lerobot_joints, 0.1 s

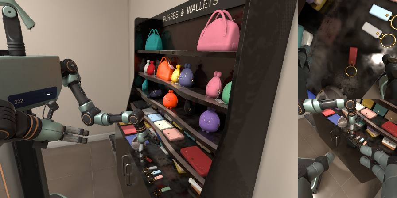R joints 36 17 99 81 -110 31, 525 -131 354, 2 83 -56, 99 7 14, 46, tips 0 -32 145, 12 31 147, -12 31 147. L joints 22 4 83 -4 -87 70, 602 302 60, 30 15 -94, -28 -93 -24, 126, tips 0 73 146, 12 -72 147, -12 -72 147. Torso joints 687. Camera 945 -489 630, -40 88 -28, 91 42 1
{"right_j1.pos": 35.6, "right_j2.pos": 17.1, "right_j3.pos": 99.5, "right_j4.pos": 81.1, "right_j5.pos": -109.6, "right_j6.pos": 31.0, "right_grip.pos": 36, "right_thumb_x.pos": 0.0, "right_thumb_y.pos": -32.0, "right_thumb_z.pos": 145.2, "right_index_x.pos": 11.5, "right_index_y.pos": 30.7, "right_index_z.pos": 146.5, "right_middle_x.pos": -11.5, "right_middle_y.pos": 30.6, "right_middle_z.pos": 146.8, "left_j1.pos": 21.8, "left_j2.pos": 4.4, "left_j3.pos": 83.1, "left_j4.pos": -4.2, "left_j5.pos": -87.1, "left_j6.pos": 70.3, "left_grip.pos": 100, "left_thumb_x.pos": 0.0, "left_thumb_y.pos": 73.3, "left_thumb_z.pos": 145.8, "left_index_x.pos": 11.5, "left_index_y.pos": -72.3, "left_index_z.pos": 147.2, "left_middle_x.pos": -11.5, "left_middle_y.pos": -72.2, "left_middle_z.pos": 147.1, "t1.pos": 686.7}

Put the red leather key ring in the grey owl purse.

{"right_j1.pos": 35.6, "right_j2.pos": 17.1, "right_j3.pos": 99.5, "right_j4.pos": 81.0, "right_j5.pos": -109.6, "right_j6.pos": 31.0, "right_grip.pos": 36, "right_thumb_x.pos": 0.0, "right_thumb_y.pos": -32.3, "right_thumb_z.pos": 145.3, "right_index_x.pos": 11.5, "right_index_y.pos": 30.8, "right_index_z.pos": 146.7, "right_middle_x.pos": -11.5, "right_middle_y.pos": 31.1, "right_middle_z.pos": 146.9, "left_j1.pos": 22.7, "left_j2.pos": 4.9, "left_j3.pos": 81.5, "left_j4.pos": -2.6, "left_j5.pos": -87.9, "left_j6.pos": 69.8, "left_grip.pos": 85, "left_thumb_x.pos": 0.0, "left_thumb_y.pos": 62.8, "left_thumb_z.pos": 145.5, "left_index_x.pos": 11.5, "left_index_y.pos": -62.4, "left_index_z.pos": 146.8, "left_middle_x.pos": -11.5, "left_middle_y.pos": -61.2, "left_middle_z.pos": 147.1, "t1.pos": 686.7}
